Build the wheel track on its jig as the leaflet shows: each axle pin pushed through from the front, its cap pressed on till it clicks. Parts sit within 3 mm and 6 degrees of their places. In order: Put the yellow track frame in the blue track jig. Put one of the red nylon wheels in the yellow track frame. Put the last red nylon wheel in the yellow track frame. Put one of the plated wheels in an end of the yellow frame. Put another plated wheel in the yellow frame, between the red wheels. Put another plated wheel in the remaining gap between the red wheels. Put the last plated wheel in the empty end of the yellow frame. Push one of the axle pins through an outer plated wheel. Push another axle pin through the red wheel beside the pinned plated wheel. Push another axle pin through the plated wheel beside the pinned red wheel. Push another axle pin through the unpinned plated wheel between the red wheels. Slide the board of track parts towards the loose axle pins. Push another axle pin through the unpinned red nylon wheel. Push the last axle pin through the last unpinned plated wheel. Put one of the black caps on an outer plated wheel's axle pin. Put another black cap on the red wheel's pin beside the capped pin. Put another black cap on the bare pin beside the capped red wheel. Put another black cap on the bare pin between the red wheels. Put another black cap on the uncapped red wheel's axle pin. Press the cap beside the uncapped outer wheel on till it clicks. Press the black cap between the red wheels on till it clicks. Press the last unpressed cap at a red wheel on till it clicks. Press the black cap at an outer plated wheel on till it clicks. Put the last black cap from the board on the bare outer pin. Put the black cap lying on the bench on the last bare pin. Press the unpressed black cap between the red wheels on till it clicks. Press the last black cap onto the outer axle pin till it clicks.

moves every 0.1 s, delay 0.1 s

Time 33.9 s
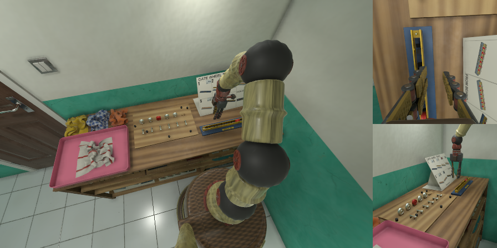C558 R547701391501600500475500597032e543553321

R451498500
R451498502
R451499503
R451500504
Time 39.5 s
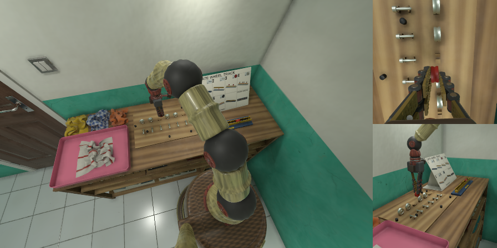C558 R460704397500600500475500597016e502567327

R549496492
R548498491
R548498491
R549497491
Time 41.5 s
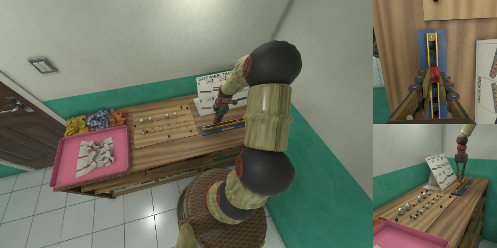C558 R554703381500600500475500597016e548551317

R506511500
R502509500
R501506499
hold
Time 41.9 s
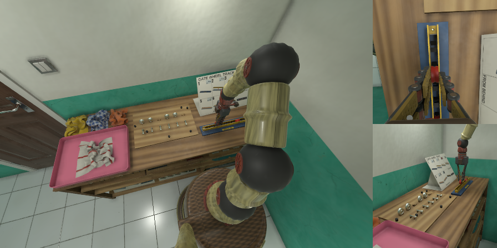C558 R556708381500600500475500597016e549553319

hold
hold
hold
R499499499
R498499499
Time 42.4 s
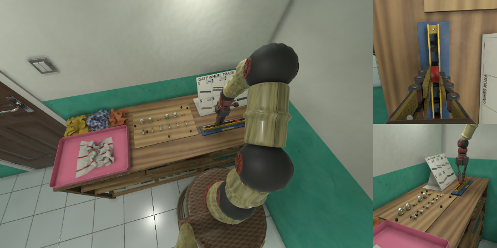C558 R556708381500600500475500597016e549554319

hold
hold
hold
R500499499
R499500499
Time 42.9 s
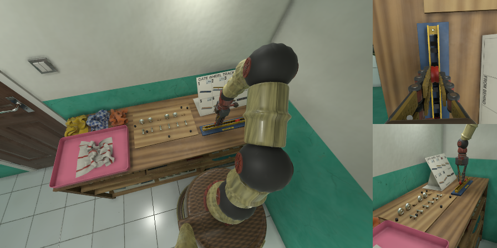C558 R556708381500600500475500597016e549554320

R499502499
R500503499
R500503499
R500503499
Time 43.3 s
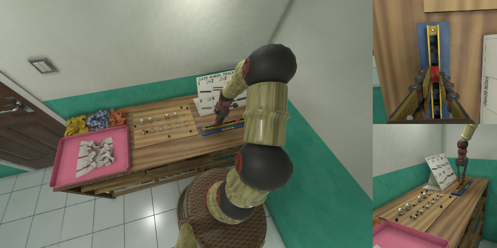C558 R556710381500600500475500597016e549555321

R500504499
R500504499
R500504499
R500504499
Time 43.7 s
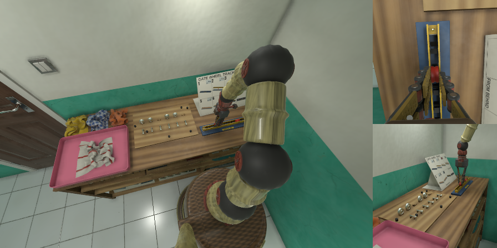C558 R556712381500600500475500597016e549556322

R500503499
R500503500
R500503500
R500502499
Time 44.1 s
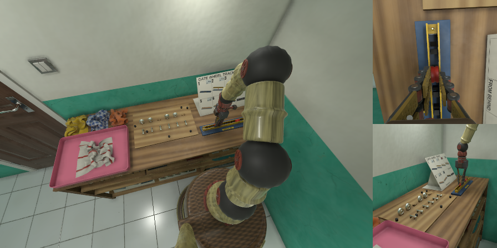C558 R556714381500600500475500597016e550558323

R500501499
R500501498
R500501498
R500500499
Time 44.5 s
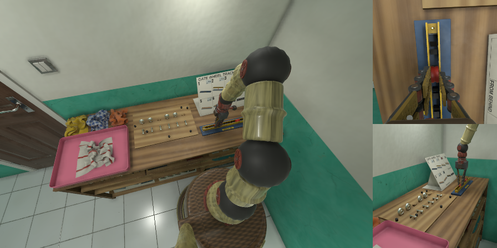C558 R556715381500600500475500597016e550558324

R500500499
hold
hold
R500500499500500500516
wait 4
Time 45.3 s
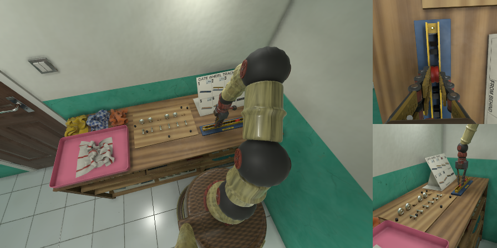C558 R556715381500600500475500597020e550558324

hold
hold
hold
hold
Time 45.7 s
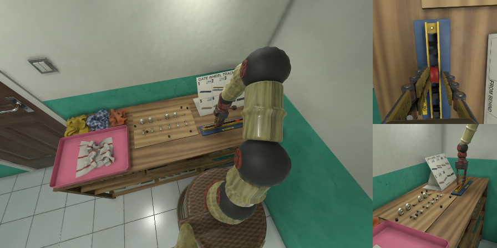C558 R556716381500600500475500597031e550558324

hold
R500494498
R500488498
R499480499
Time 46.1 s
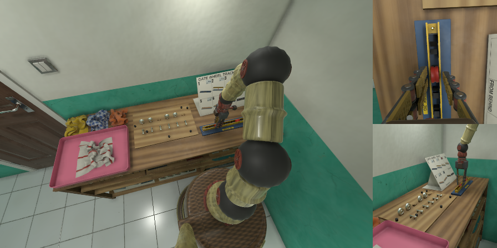C558 R556714381500600500475500597032e550557322

R497475499
R490476502
R480480506
R468489510
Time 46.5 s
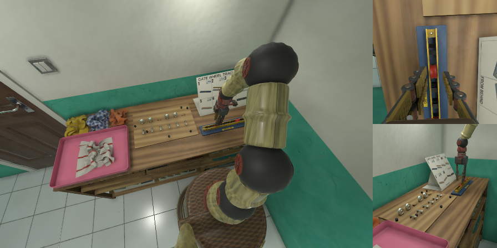C558 R551704383500600500475500597032e547552318

R458496514
R454499515
R454498515
R455498514
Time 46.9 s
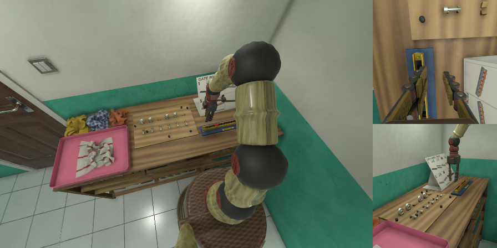C558 R533703389501600500475501597032e538554321

R455499513
R455499514
R455499513
R455499514
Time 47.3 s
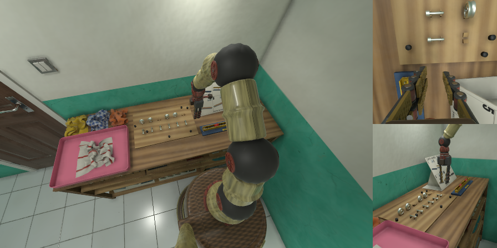C558 R513704395501600499475501597032e528557325

R455498514
R456498515
R456498515
R458499514
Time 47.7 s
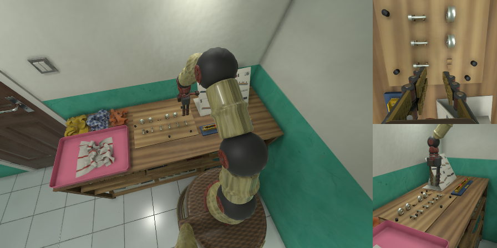C558 R493704402501600499475501597032e518562329

R462501512
R472507509
R483513505
R493518502
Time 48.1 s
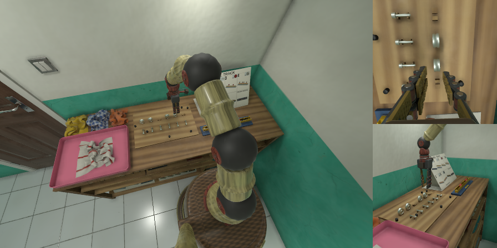C558 R481707406501600499475501597032e512569333

R498520500
R500517499
R501514499
R501509499
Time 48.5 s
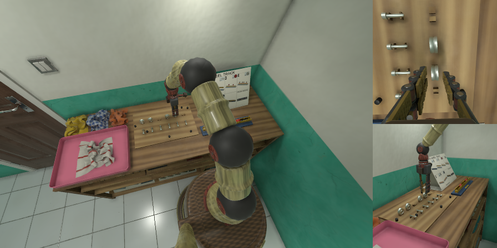C558 R480715406500600499475501597032e510574336

R501505499
hold
hold
hold
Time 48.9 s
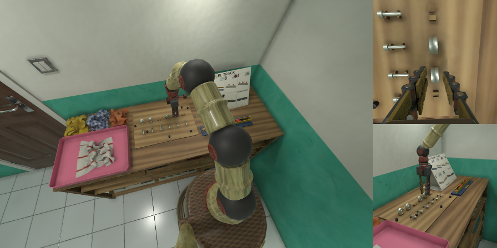C558 R480717406500600500475500597032e509574336

hold
hold
R503498500
hold
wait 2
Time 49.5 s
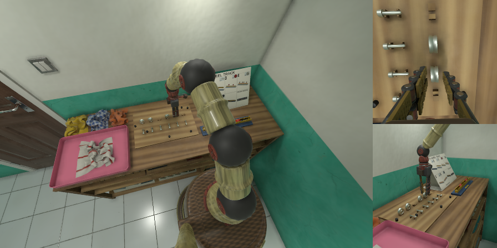C558 R480717407500600500475500597032e510574336

R501498499500500500476
hold
hold
hold
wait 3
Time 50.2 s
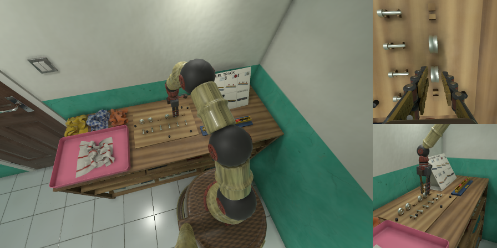C558 R480717407500600500475500597020e510574336

hold
hold
hold
hold
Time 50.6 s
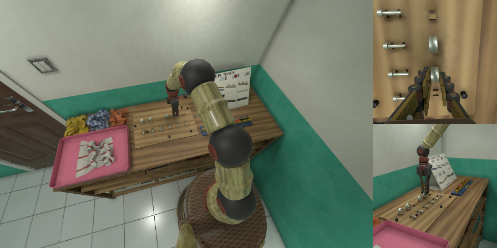C558 R480717407500600500475500597016e510574336

hold
R501495499
R501490499
R501483499
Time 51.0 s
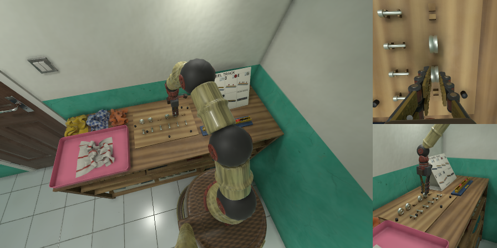C558 R480715406500600500475500597016e510573336

R502478499
R506474498
R514475496
R528481493
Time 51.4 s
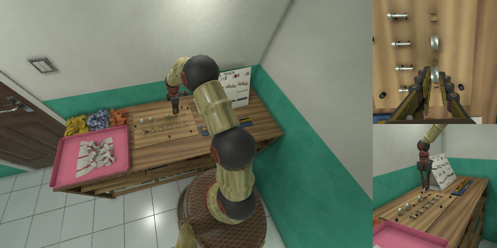C558 R483706406500600500475500597016e513567332

R541489489
R547494487
R549495486
R549495486
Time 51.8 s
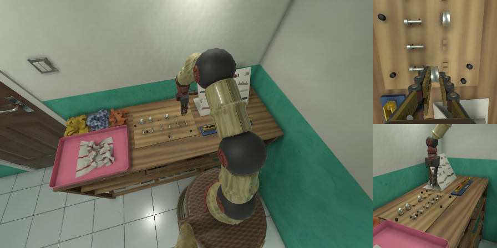C558 R501703401499600500475500597016e523561328

R549495486
R549496486
R549495487
R549495487
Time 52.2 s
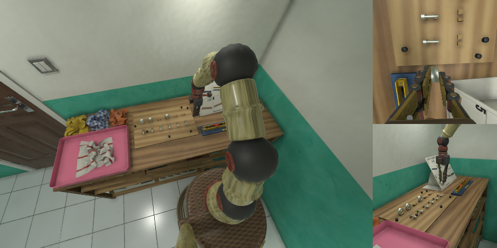C558 R522702395499600500475500597016e533556324

R549495488
R548496491
R548497495
R549498498
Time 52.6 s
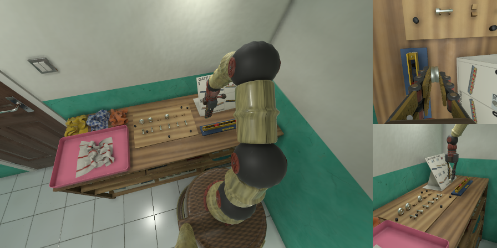C558 R542701392499600500475500597016e543553321

R550498500
R550498501
R549499502
R549499502
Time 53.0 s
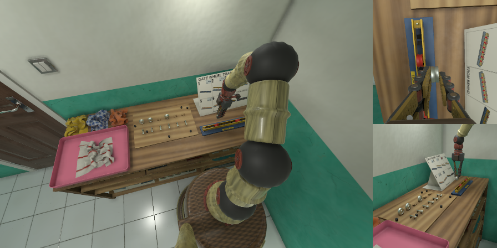C558 R564701392499600499475500597016e553554322

R549499502
R549499501
R549499501
R548498502
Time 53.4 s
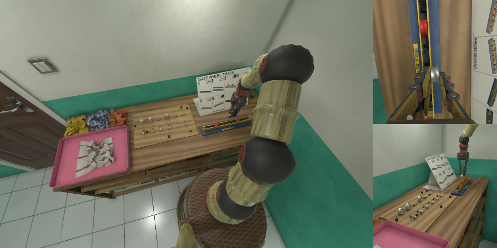C558 R585702393499600499475500597016e563557323

R546498502
R541498501
R535499501
R528502501
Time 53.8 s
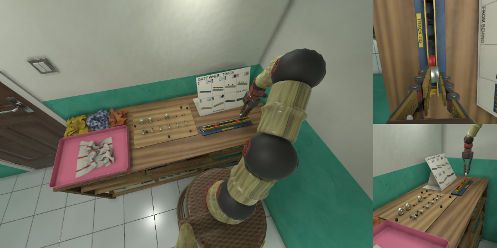C558 R603702394499600500475500597016e572560324

R521505500
R513508500
R506510500
R502509500
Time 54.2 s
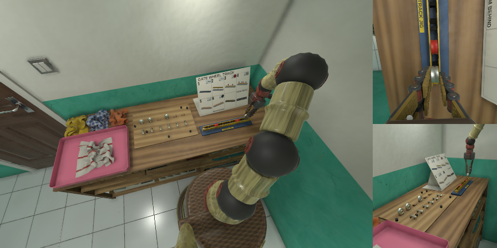C558 R610706394500600499475501597016e576564326

R500506499
hold
hold
hold
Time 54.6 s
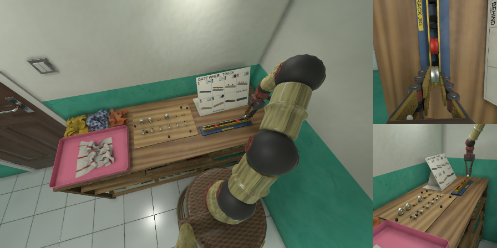C558 R610708394500600500475500597016e576565327

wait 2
R498498499
hold
R498498499
hold
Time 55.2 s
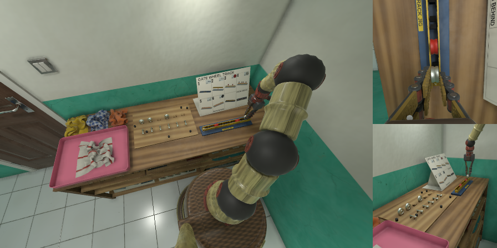C558 R610708394500600500475500597016e576565327

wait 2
R499499499
R498500500
R498502500
R499502499
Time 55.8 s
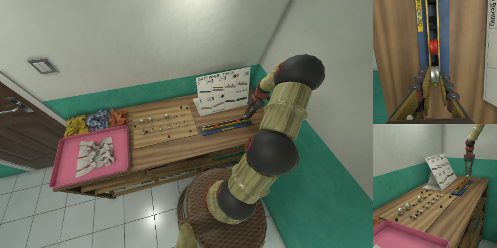C558 R609709395500600500475500597016e576566327

R499503498
R499504498
R499504499
R499503499
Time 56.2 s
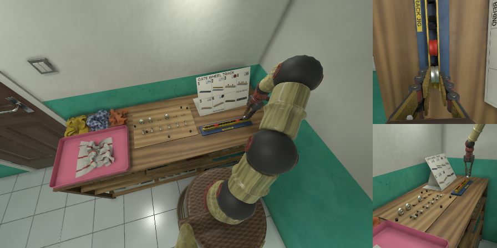C558 R609711394500600500475500597016e577567328

R499503499
R499504499
R499503499
R499502499
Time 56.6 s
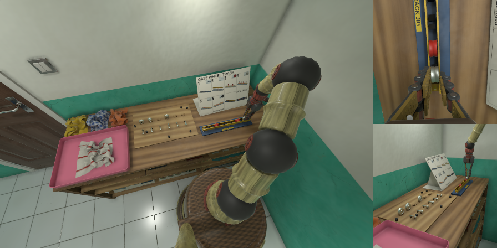C558 R609714395500600499475501597016e577568329

R500502499
R500502499
hold
R499500499
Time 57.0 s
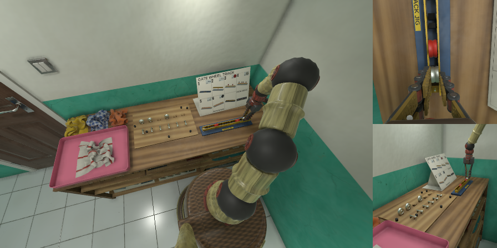C558 R609715395500600500475500597016e577569330

hold
R499498499
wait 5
R499498498500500500516
hold
hold
hold
hold
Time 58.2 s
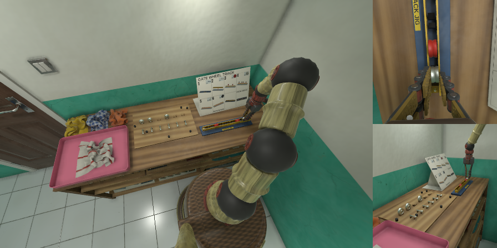C558 R609715395500600499475501597017e577569330

hold
hold
hold
hold
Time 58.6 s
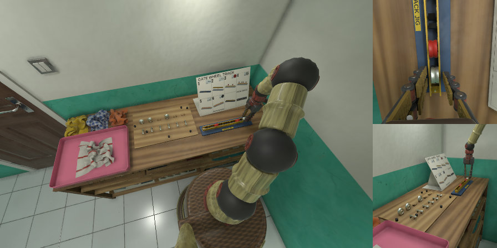C558 R609715395500600499475501597032e577569330

hold
R500492499
R500485499
R499477499
R495473498
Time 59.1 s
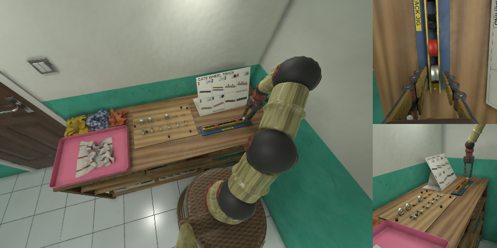C558 R609710394500600500475500597032e576566327

R485476498
R473482498
R460489497
R452494497
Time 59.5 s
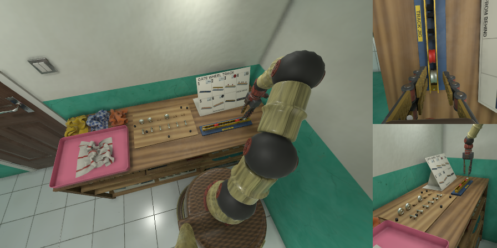C558 R598703394500600500475500597032e569560324

R448497496
R447497495
R447497496
R448497496
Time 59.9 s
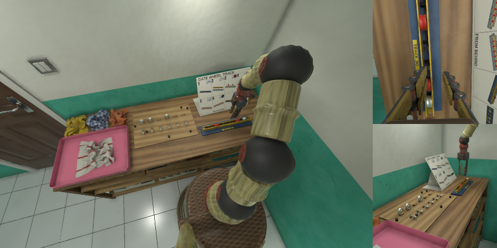C558 R576702393501600500475501597032e558556323

R448497496
R448496497
R448497496
R448497496
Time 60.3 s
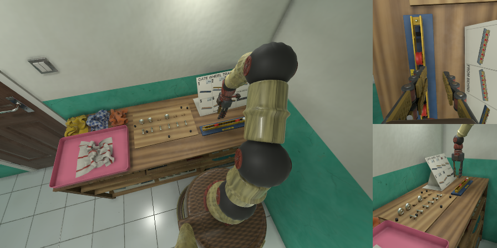C558 R554701392501600499475501597032e548554322

R447497498
R447498499
R447499502
R447500505
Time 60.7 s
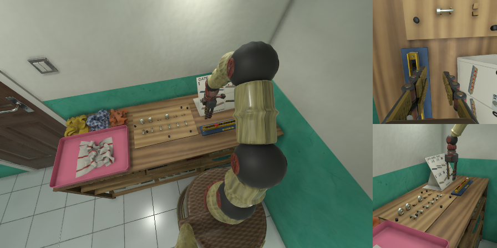C558 R531701392501600499475501597032e537554322

R448501507
R449501508
R450500508
R450499508
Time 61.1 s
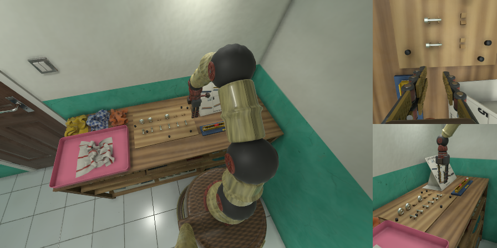C558 R509702395501600499475501597032e526557324

R449500508
R449500508
R449500509
R450501508
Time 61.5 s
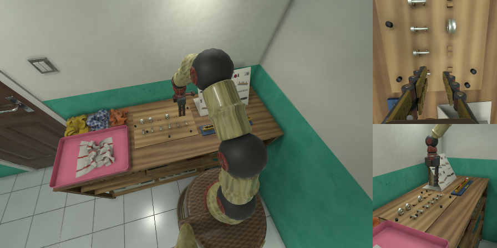C558 R486702399501600499475501597032e515562327

R453501508
R457502507
R466507504
R477513502
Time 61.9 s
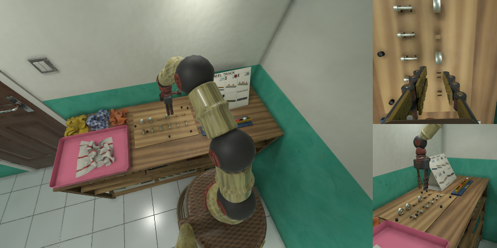C558 R468705402501600499475501597032e505569330

R489518502
R497520501
R501519499
R501515499
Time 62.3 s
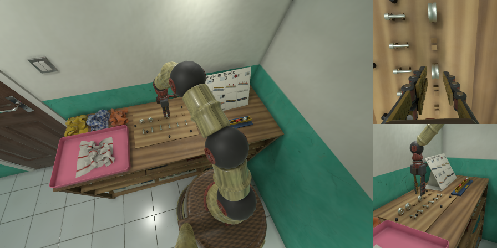C558 R464714403501600499475501597032e502575333

R501510499
R501505499
R501501500
hold
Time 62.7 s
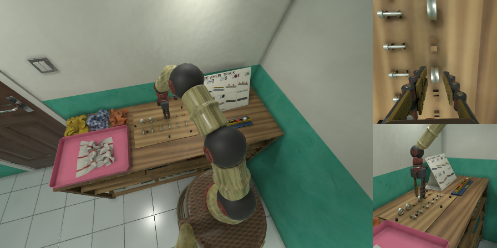C558 R464717403500600499475501597032e502577334

hold
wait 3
R503498499
hold
hold
